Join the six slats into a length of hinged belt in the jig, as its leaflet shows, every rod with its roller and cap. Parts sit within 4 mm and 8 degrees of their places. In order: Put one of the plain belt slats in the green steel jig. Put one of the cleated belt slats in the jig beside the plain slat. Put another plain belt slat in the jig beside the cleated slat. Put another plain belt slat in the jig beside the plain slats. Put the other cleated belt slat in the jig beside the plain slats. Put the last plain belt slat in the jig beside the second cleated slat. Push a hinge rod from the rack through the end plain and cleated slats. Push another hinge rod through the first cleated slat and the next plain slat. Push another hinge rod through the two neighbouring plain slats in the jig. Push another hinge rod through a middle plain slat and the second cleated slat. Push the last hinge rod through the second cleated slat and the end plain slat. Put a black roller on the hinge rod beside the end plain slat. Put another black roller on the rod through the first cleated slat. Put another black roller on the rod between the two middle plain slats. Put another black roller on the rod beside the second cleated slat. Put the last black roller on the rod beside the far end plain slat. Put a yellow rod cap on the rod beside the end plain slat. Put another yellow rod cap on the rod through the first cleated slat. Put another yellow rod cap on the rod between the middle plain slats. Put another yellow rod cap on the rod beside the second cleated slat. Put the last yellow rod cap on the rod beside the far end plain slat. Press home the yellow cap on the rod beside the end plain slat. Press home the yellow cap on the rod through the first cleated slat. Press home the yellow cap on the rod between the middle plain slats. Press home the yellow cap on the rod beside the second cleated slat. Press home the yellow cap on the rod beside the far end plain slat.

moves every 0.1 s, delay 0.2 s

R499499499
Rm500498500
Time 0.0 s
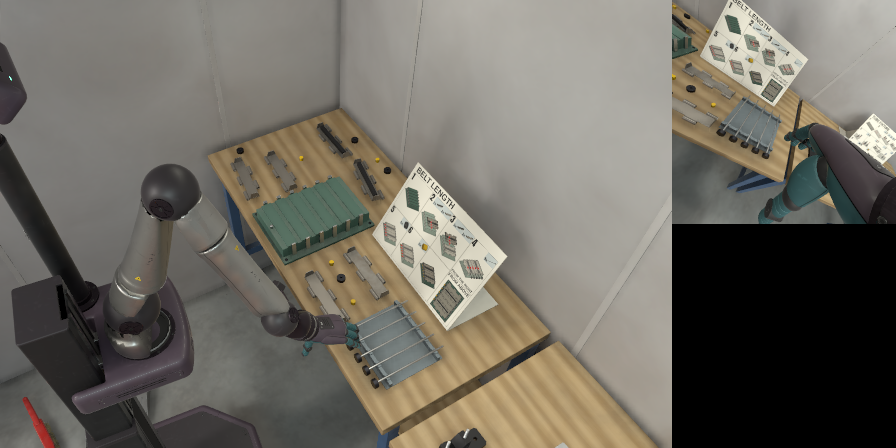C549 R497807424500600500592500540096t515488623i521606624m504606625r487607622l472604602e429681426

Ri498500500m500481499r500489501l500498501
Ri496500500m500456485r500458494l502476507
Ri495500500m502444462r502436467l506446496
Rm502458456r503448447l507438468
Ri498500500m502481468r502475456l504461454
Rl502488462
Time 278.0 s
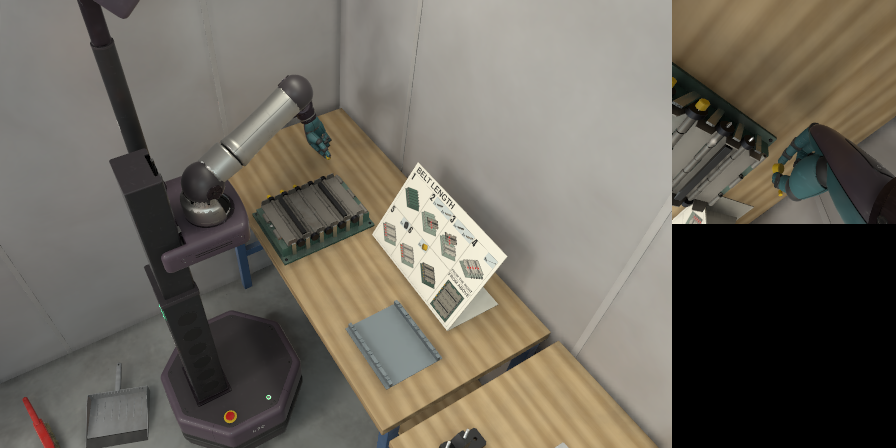C549 R492842627564539434491589544003t515533624i516559625m506544570r490540562l479540556e472742582

R469535482477494494500
R477529486483495495500
R483521489487497496500
R490513493492498498500
R494507496
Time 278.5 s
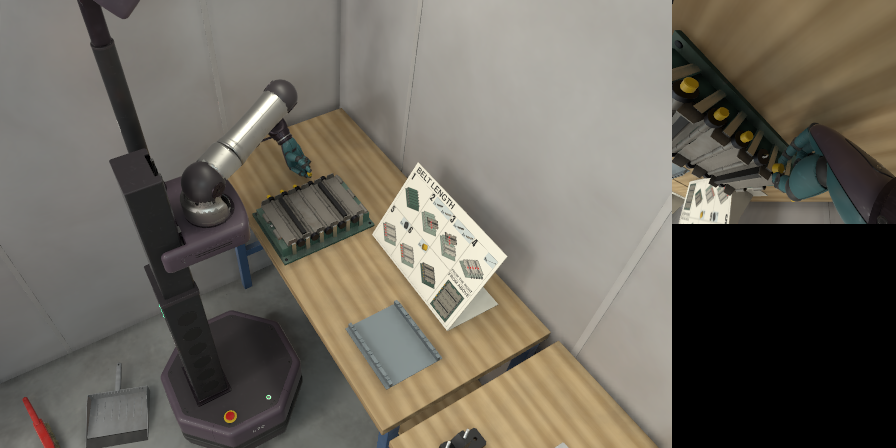C549 R477855619573506432498600507003t515533624i516559625m506544570r490540562l479540556e460759597

hold
R499500498
hold
hold
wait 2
R501500497499500499500
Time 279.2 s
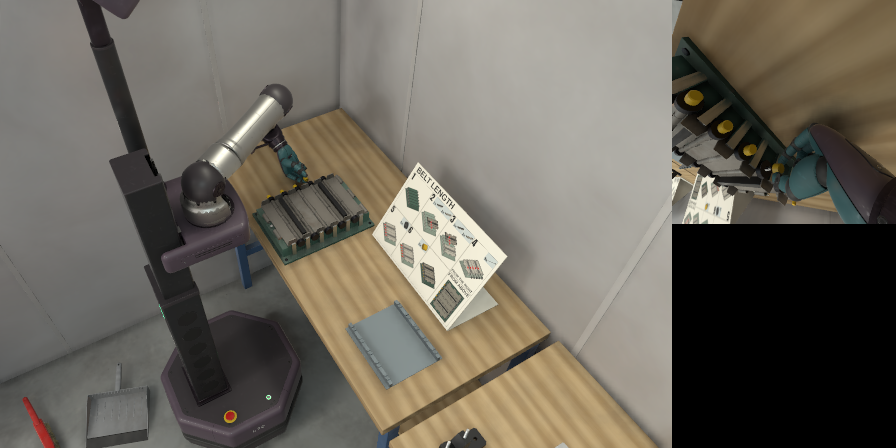C549 R475858617574500433500600500003t515533624i516559625m506544570r490540562l479540556e458763600

R502500494498499499500
R503501492
R503500491498499499500
R503500492
R502499494
R501499496
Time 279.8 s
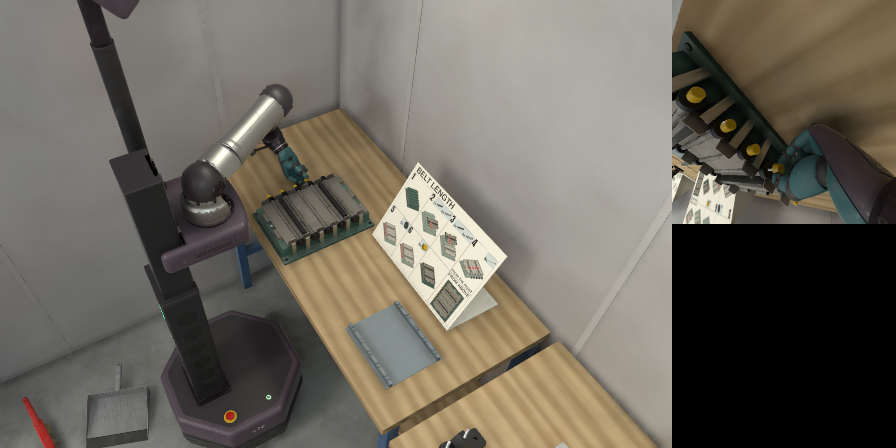C549 R476859615575498434501600497003t515533624i516559625m506544570r490540562l479540556e458764600

R501498497
hold
hold
R500500498
R500500498
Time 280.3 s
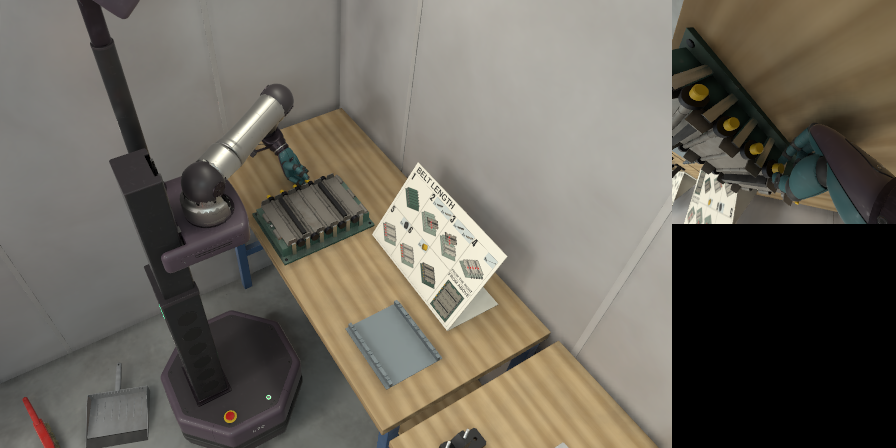C549 R476858614575497434501600497003t515533624i516559625m506544570r490540562l479540556e458763600

R500500497
R501500497
hold
R501499497
hold
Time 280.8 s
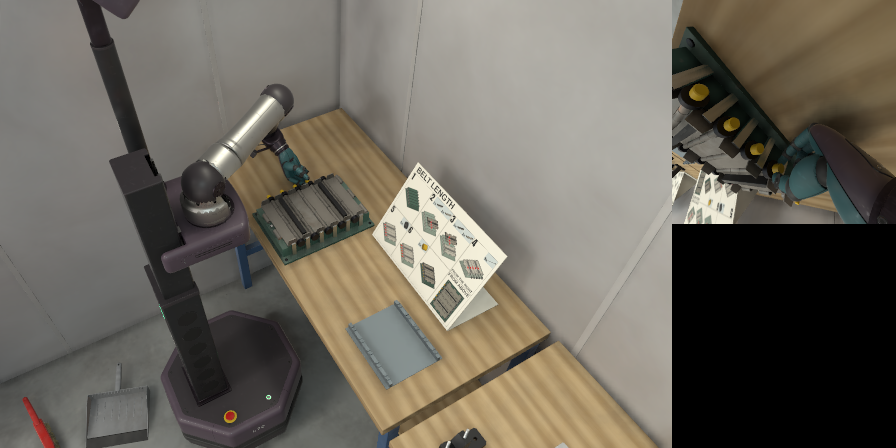C549 R476859614575497434501600497003t515533624i516559625m506544570r490540562l479540556e458763600

hold
hold
hold
hold
R500499499500501500500t501504499i500498500
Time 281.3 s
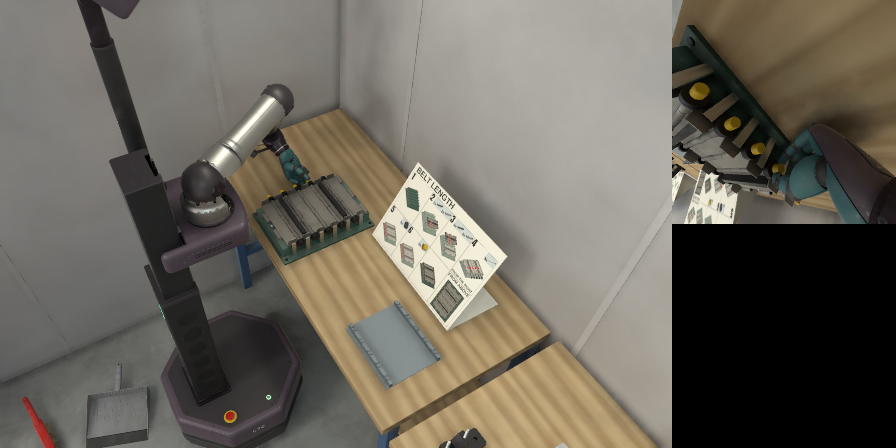C549 R477858613575497434501600497003t515533625i516559625m506544570r490540562l479540556e459763599

Rt500501500i500499500
R500500499500502500500t500499500i500501500
Rt500497500i500503499
Rt500495500i500505500
Rt500493500i499508500m500500502r500500502l500500501
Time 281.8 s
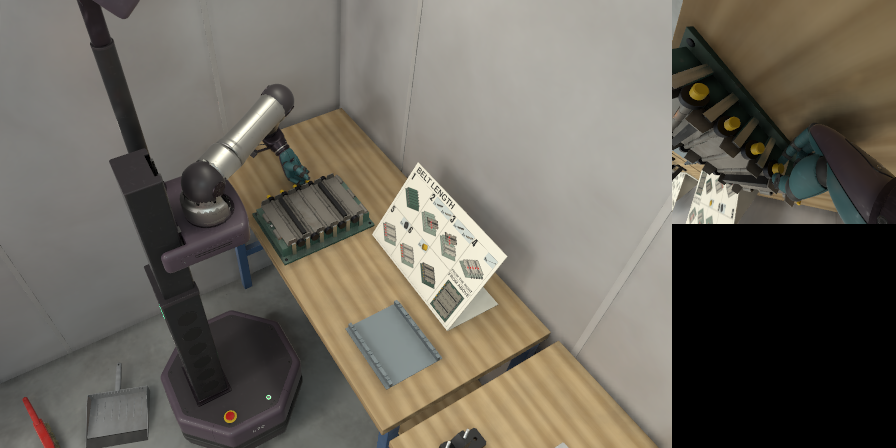C549 R477859613574497433501600497005t515532625i516560626m506543570r490540562l479540556e459763599

Rt500495500l500500502
Rt500498500m500500502r500500502
R499499499m500500502r500500502
R496498505m500500502r500500502l500500501e498504502
R492497512e495507504
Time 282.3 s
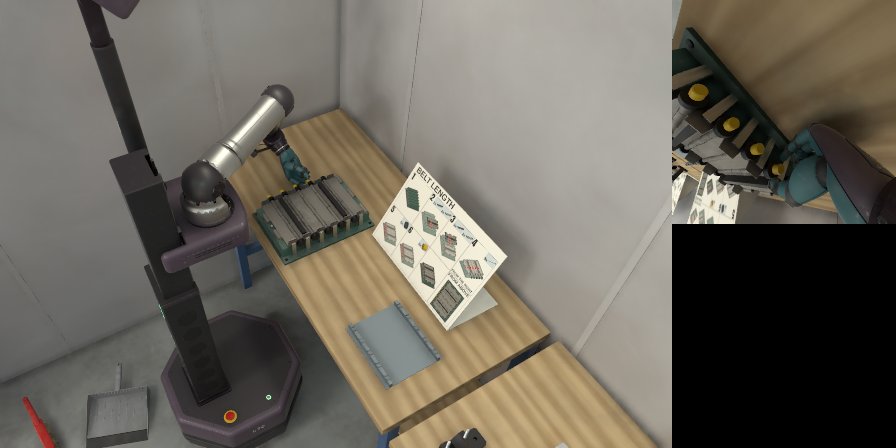C549 R477859613574497432501600497015t515525625i515568625m506543572r490540564l478540558e459764599

R492485517505501499500
R495470517511503498500l501499501
R507452512519506497500
R519443505525509496500e518438470
R537449500528510496500e526441460
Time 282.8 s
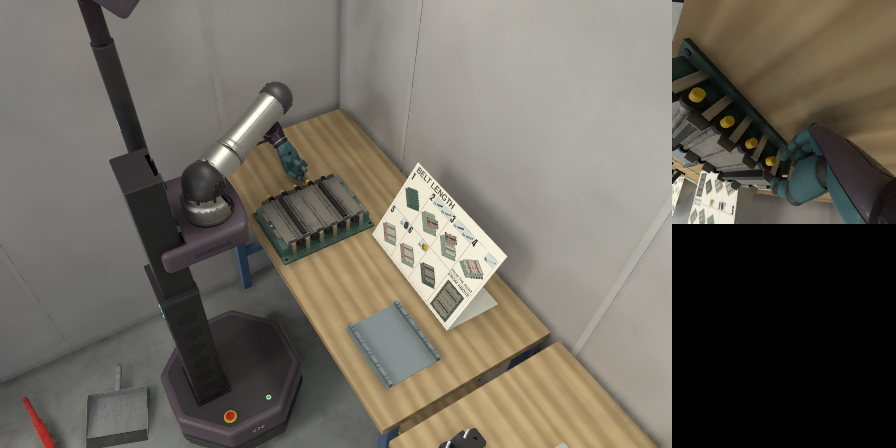C549 R475853619572501431503600504015t515526625i515568625m506543574r490540566l479539559e458762600

R552462497530511496500
R566478496530511496500
R574488495530511496500
R578494494530511496500e529482456
R580495494530510495500e529488456
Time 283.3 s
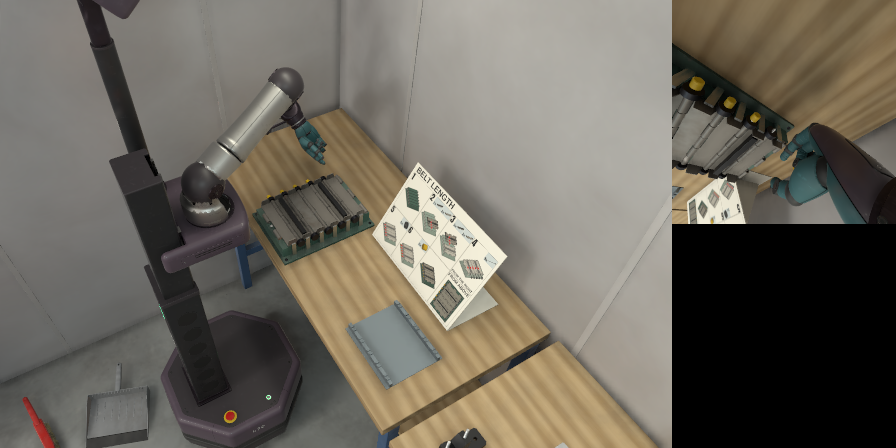C549 R493837619563526427512590542015t515526625i515568625m506543574r490540566l479539560e467739584

R580496493530510495500
R580496493530510495500
R580497493530510496500
R580497493531510496500e523505463
R578500493531510495500e523511465
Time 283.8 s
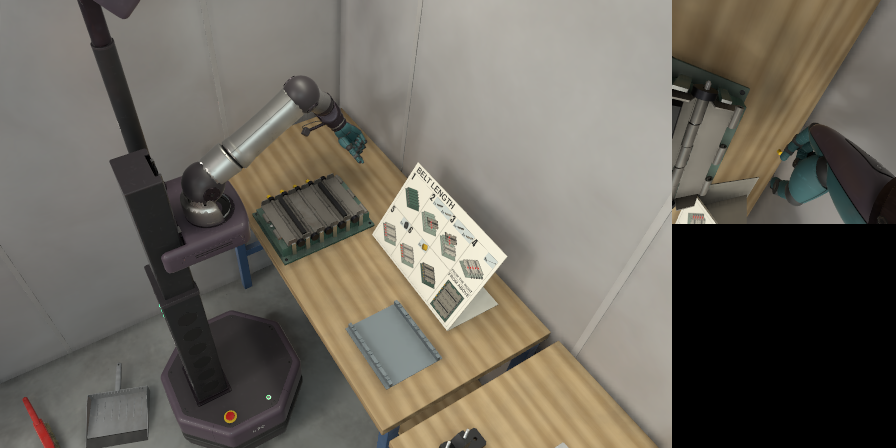C549 R526837617554552434526564572015t515526625i515568625m506543574r490540566l479539560e478733567

R573505492530510495500
R561517493529510495500
R547530494528509496500
R530540495525508496500e518532491
R518544496522507497500e518535490
